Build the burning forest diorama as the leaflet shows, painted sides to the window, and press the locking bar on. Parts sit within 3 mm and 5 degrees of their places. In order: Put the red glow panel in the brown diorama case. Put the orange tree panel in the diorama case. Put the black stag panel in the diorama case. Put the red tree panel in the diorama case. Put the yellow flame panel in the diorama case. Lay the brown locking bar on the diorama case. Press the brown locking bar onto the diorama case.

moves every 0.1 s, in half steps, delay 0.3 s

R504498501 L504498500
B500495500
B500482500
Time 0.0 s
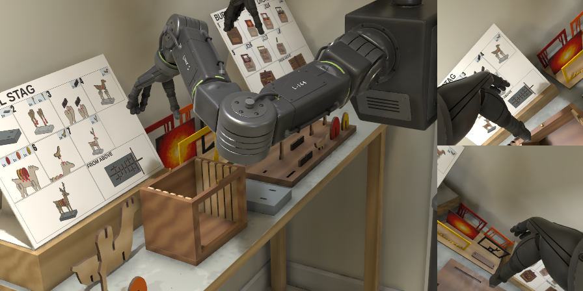C521 R511594683500600500417500556081t513490603i518589604m503589605r489590602l476588586e588548720 L462617603500600500583500444080t513510603i518411604m503410605r489410602l476412586e507598522

B500467500
B500455500
R510500512 B500449500
B500452500
B500461500
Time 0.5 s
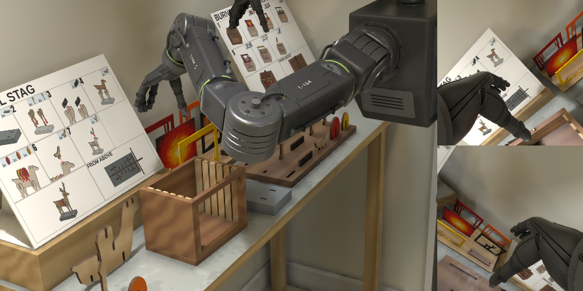C521 R516594690501600501417500556081t513490603i518589604m503589605r489590602l476588586e592548727 L468617610501600500583500444080t513510603i518411604m503410605r489410602l476412586e511598529

B500476500
hold
hold
hold
hold
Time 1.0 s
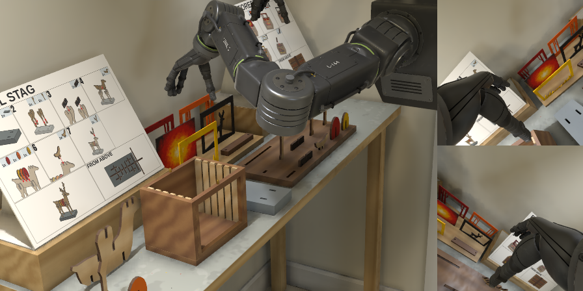C521 R529594709500600500417500556081t513490603i518589604m503589605r489590602l476588586e604548745 L481616629500600499583500444080t513510603i518411604m503410605r489410602l476412586e524598547

L506496507
hold
hold
hold
hold
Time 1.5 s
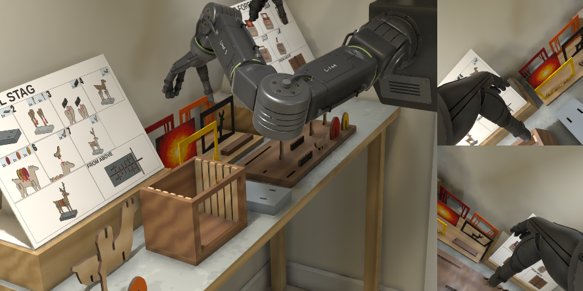C521 R528594708500600500417500556081t513490603i518589604m503589605r489590602l476588586e604548745 L480617627500600500583500444080t513510603i518411604m503410605r489410602l476412586e524598547

hold
hold
hold
R504494501 L504494500
R503482499e498484499 L503482499e499486502
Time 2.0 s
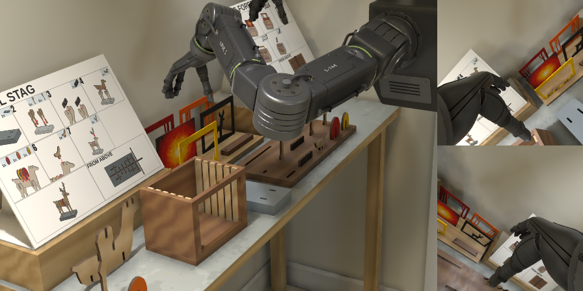C521 R527594707500600500417500556081t513490603i518589604m503589605r489590602l476588586e604548745 L479617627501600500583500444080t513510603i518411604m503410605r489410602l476412586e524598547

R503468499e498468499 L503468499e499470502
R504452500e498454499 L502452501e499456504
R504440501e500446500 L504438501e496452505
R504432501e501442498 L504432501e496446505
R504436501e499444497 L504434500e497446503
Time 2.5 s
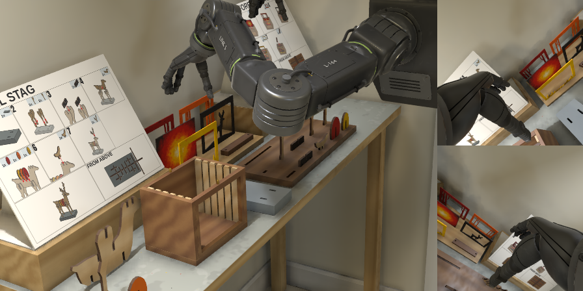C521 R527591707500600500417500556081t513490603i518589604m503589605r489590602l476588586e604546745 L479614627501600500583500444080t513510603i518411604m503410605r489410602l476412586e524596547

R504444500e498448499 L503442499e499448502
R503446499e498448499 L503446499e499450502
R502446501e498448499 L504446500e499450502
R504444501e498448499 L504444501e499448502
R504444501e500448500 L504444501e499448502
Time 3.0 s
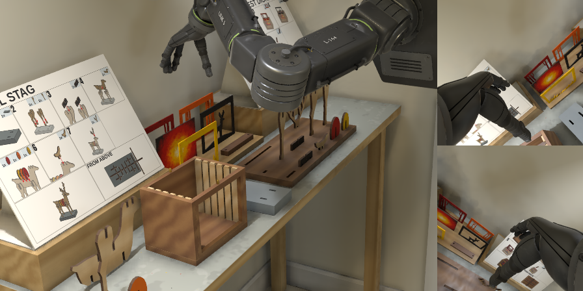C521 R528578707500600500417500556081t513490603i518589604m503589605r489590602l476588586e605534745 L479601627500600500583500444080t513510603i518411604m503410605r489410602l476412586e523585547

R504446501e498448499 L504446501e499450502
R504446501e498448499 L504446500e499450502
R504448500e497448501 L503446499e499452502
R504446500e497446501 L503444499e499450502
R504448500e497446501 L504448500e499452502
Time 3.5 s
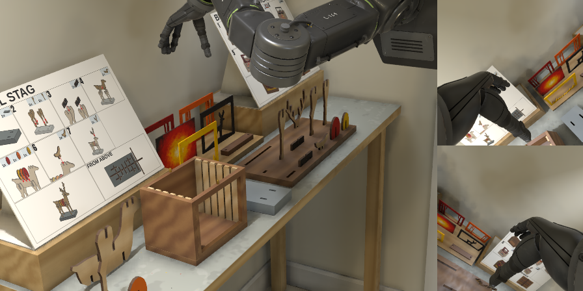C521 R527567708500600500417500556081t513490603i518589604m503589605r489590602l476588586e605524745 L479590627500600500583500444080t513510603i518411604m503410605r489410602l476412586e523574547

R504456501e497450501 L504456500e503450499
R504472501 L504472501
hold
hold
hold
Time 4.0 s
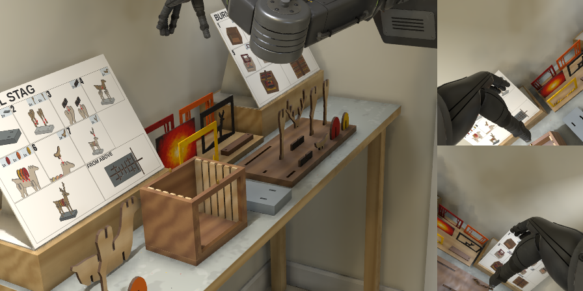C521 R527558707500600500417500556081t513490603i518589604m503589605r489590602l476588586e605513745 L479580627501600500583500444080t513510603i518411604m503410605r489410602l476412586e524563547

hold
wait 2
Lr500502500
Li501500500m501500500r500521501l501508504
Li502500500r501546487l503534504
Lm502500500r502550465l506552486
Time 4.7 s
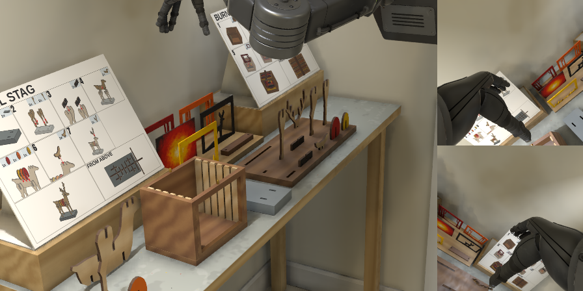C521 R527557707500600500417500556081t513490603i518589604m503589605r489590602l476588586e605511745 L479579627501600500583500444080t513510603i518411604m503410605r489410602l476412586e524561547

Lr502533455l505543464
Ll503521463
Ll500503477
Lr500500496l500500494
L503500503t500498501i500502501m500503500l500499497e497498501
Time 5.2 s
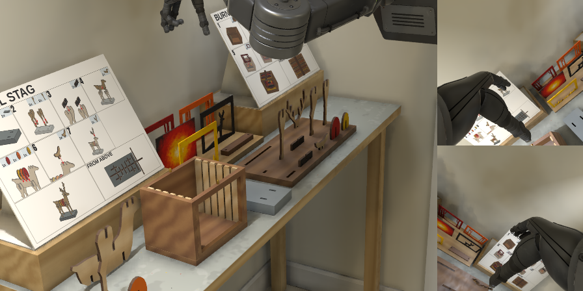C521 R527557707500600500417500556081t513490603i518589604m503589605r489590602l476588586e605511745 L479579627501600500583500444080t513510603i520411604m505410605r491465570l482464573e524561547

L499508515t500495502i500505502r500499498e490502511
L495516530t500498501i500505501r500500499e480508525
L489526547i500502500e469518538
L486536561500498500500t500491502i500504501m500506500r500500499l501500499e462524550
L483546570t500497500i500501500m500503500r500500501e459532560
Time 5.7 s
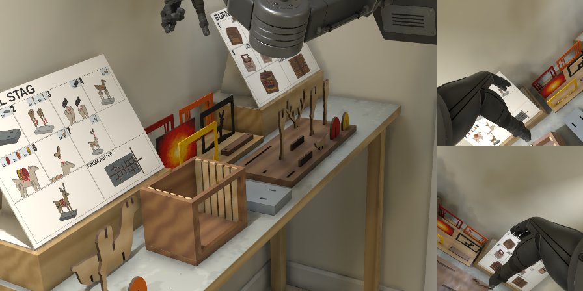C521 R527557707500600500417500556081t513490603i518589604m503589605r489590602l476588586e605511745 L479580628501600500583499444080t513509604i520413605m505413605r492466556l482467551e523561548

L481554576t500495500i500504500m500505500r500500501e459532564
L481562580501498503500m500504500r500500501e461526565
L481568580t500497499i500503499m500505500e464516563
L480574578501496503500t500496500i500503500m500505500l500500501e466510562
L481582576t500495500i500504500m500505500
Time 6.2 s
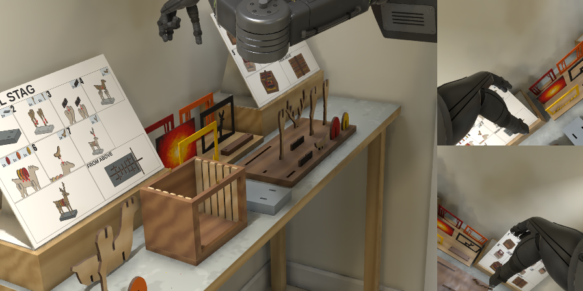C521 R527557708500600500417500556081t513490603i518589604m503589605r489590602l476588586e604510745 L475588639501600500583499445072t513502605i520419606m505417605r492466556l483467550e516566557

L482588572t500495500i500502500m500502500
L485590569499498502500t500488500i500506500m500505500r500500498l500500498
L486594561499496502500t500498500i500502500m500503500r500500499l500501500
L486594555t500496500i500504500m500505500
L489596547i500504500m500505500r500500501l500500501e499542549
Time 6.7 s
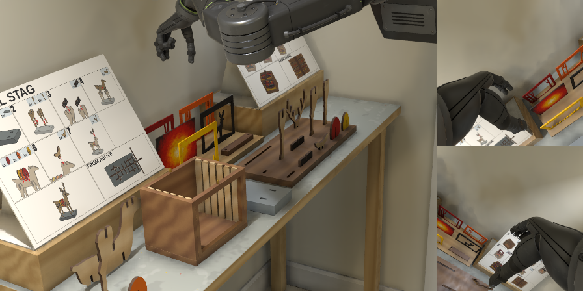C521 R527557707500600500417500556081t513490603i518589604m503589605r489590602l476588586e604510745 L470603655501600500584499446059t513496605i519424605m505425605r492466556l482467550e510570570

L492596540502498501500t500496500m500505500
L492592533t500496500i500504500m500505500
L494590528t500496500i500505500m500505500
L495584519t500496500m500504500
L497578514t500496500i501505500m500505500
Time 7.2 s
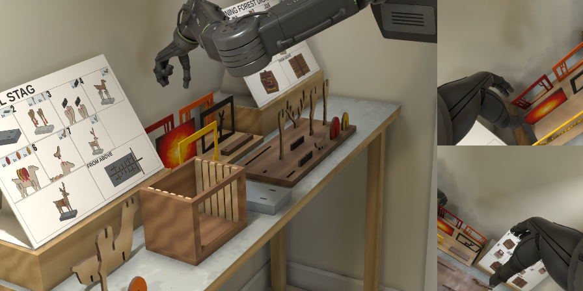C521 R527557708500600500417500556081t513490603i518589604m503589605r489590602l476588586e604510745 L467623666501600499585499447046t513490605i519430605m505431605r492466556l482467550e508579581

L497568508t500496500i501505500m500504500
L500554504t500496499i500503499
L501534503t501487497i499507498m500506498r500500498l500500498
Lt500499500i500502500m500501500r500499500l501500500
L503506499t500496499i500503500m500503499r500500499l500500499
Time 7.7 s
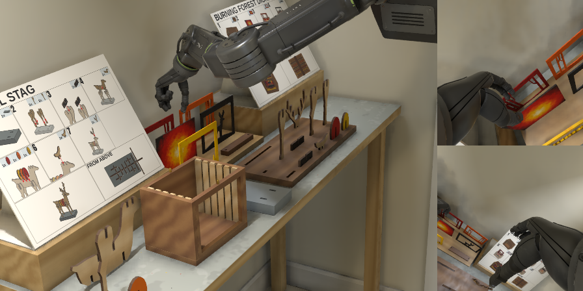C521 R527557708500600500417500556081t513490603i518589604m503589605r489590602l476588586e604510745 L465640671501600500585499448033t513484605i520437606m505439605r492466556l482467550e510587587

Lt499505501i500498501m500497501r500500501l500500501
hold
hold
Lt500502501
hold
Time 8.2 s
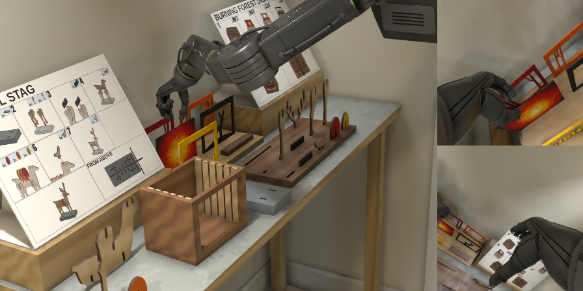C521 R527557708500600500417500556081t513490603i518589604m503589605r489590602l476588586e604510745 L465644671501600500585499448023t513478603i520442605m505442604r492466555l482467549e511589588

L504496500
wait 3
L502504501
L501512503
L501520503
L499526502
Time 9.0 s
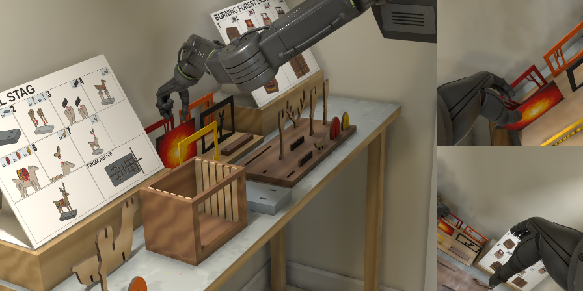C521 R527557708500600500417500556081t513490603i518589604m503589605r489590602l476588586e604510745 L465644671501600500585500448029t513482605i520440605m505440605r492466556l482467550e511589588

L499530502
L501530503499500502500
L501528503
L502522501
L502514501
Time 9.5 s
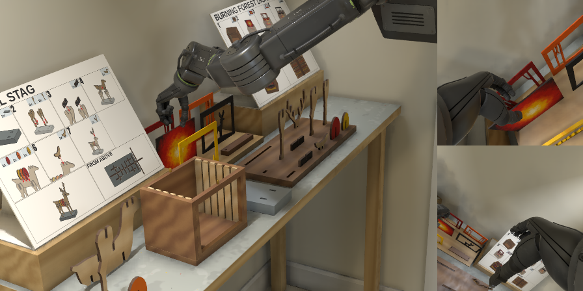C521 R527557708500600500417500556081t513490603i518589604m503589605r489590602l476588586e604510745 L465649671501600500585499448029t513482605i520440605m505440605r492466556l482467550e512590589

hold
hold
hold
hold
Lt500494500i500505500m500505500
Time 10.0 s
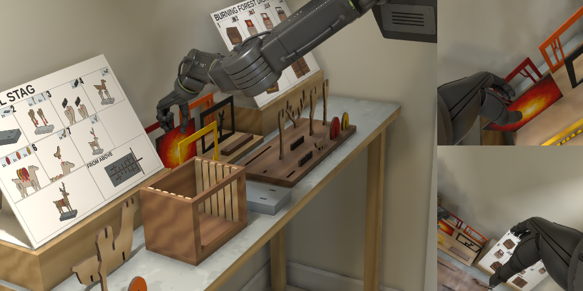C521 R527557708500600500417500556081t513490603i518589604m503589605r489590602l476588586e604510745 L465653672500600500585500448029t513482605i520440605m505440605r492466556l482467550e513592591

hold
Lt500494500i500505500m500505500
Lt500495500i500505500m500505500
L503498499t500495500i500505500m500505500
Lt500495500i500505500m500505500
Lt500495500i500505500m500505500
Lt500495500i500505500m500505500
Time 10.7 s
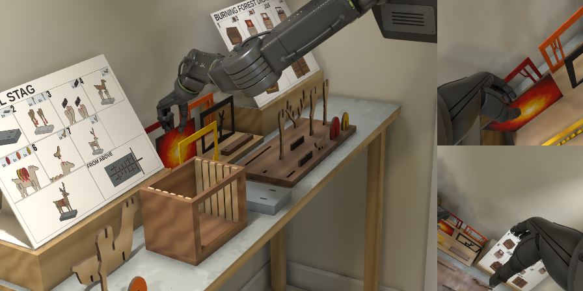C521 R527557708500600500417500556081t513490603i518589604m503589605r489590602l476588586e604510745 L465653672500600500585500448016t513475605i520446605m505446605r492466556l482467550e513592591

Lt500495500i500505500m500505500
Lt500494500i500506500m500505500
Lt500498499i500503499m500501499
Lt501485494i498507497m499506497r500500499l500500499
Lt503473486i497512494m499511493r500500497l501500498
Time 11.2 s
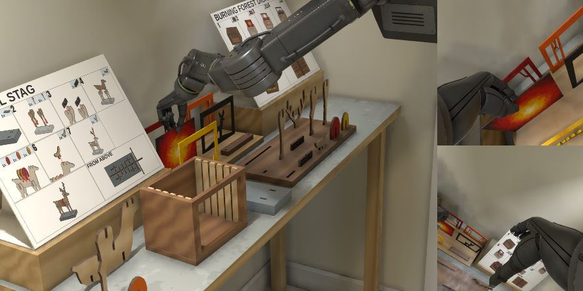C521 R527557708500600500417500556081t513490603i518589604m503589605r489590602l476588586e604510745 L465653672500600500585500448002t513468605i520453606m505453606r492466556l482467550e513592591

Lt505467480i496516492m499515491
Li496516491l501500498
Lt505468481i495517491m499516491r500500498l500500498
Lr500500498
L503494499r500500498l500500498
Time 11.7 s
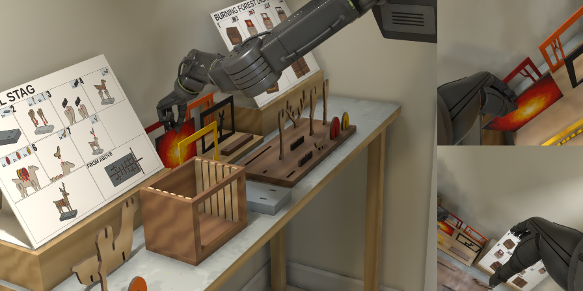C521 R527557708500600500417500556081t513490603i518589604m503589605r489590602l476588586e604510745 L465653672500600500585500448000t513465604i520455606m505455605r492466553l483467548e513592591

L502490501
L502484501r500500498l501499498
L504478501
L504474501
L503470499i494517491r500499498l500500498
L503466499e491482497
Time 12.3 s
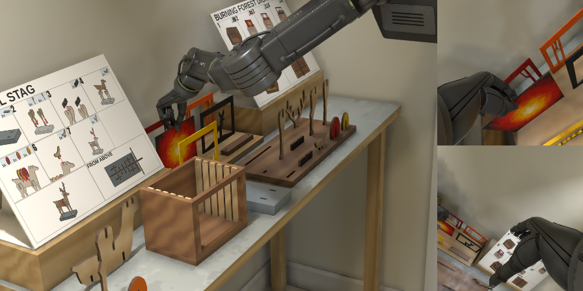C521 R527557708500600500417500556081t513490603i518589604m503589605r489590602l476588586e604510745 L465652672500600500585500448000t513465604i521455605m505455605r492467550l482467545e513592590

L503458499
L503446497
L503432499i495518491r499499499l500499500
L504422500
L504414500
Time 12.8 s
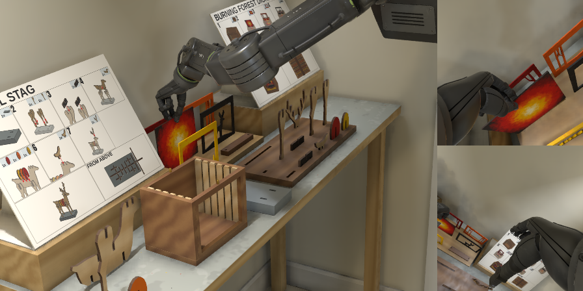C521 R527557708500600500417500556081t513490603i518589604m503589605r489590602l476588586e604510745 L465645672500600500585500448000t513465604i521455605m505455605r492466548l482466543e511589589

L506408500
L504406501
L502412501
L499418502
L502432501e488470504
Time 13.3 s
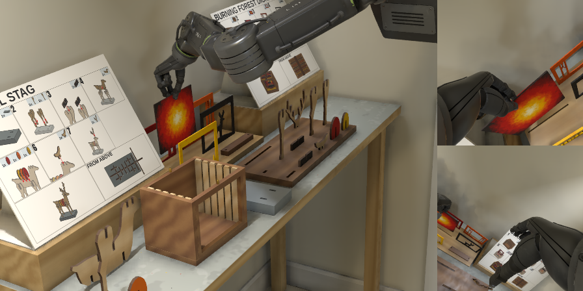C521 R527557708500600500417500556081t513490603i518589604m503589605r489590602l476588586e604510745 L465629672500600500585500448000t513465604i519455605m505456605r491465547l482465543e509584587

L504446501
L504466500
L504482500
hold
hold
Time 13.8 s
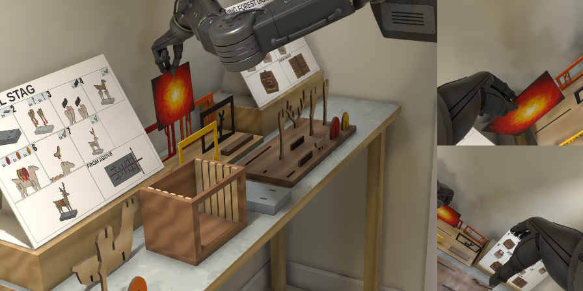C521 R527557708500600500417500556081t513490603i518589604m503589605r489590602l476588586e604510745 L465615672500600500585500448000t513465604i519455605m505456605r491465547l482465543e506578587

hold
L510498489
L521496478502502501500
L530496464501502503500
L536496456501504503500
L539498446501506503500t504469481r500499500l500499500
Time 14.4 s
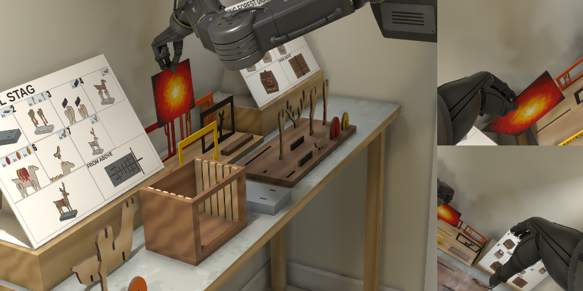C521 R527557708500600500417500556081t513490603i518589604m503589605r489590602l476588586e604510745 L465613672500600500585500448000t513465604i519455605m505456605r491465547l482465543e506577586

L540496438501506503500
L540496432503508503500
L540496425503508503500
L538496420503508503500
L535498415501508503500
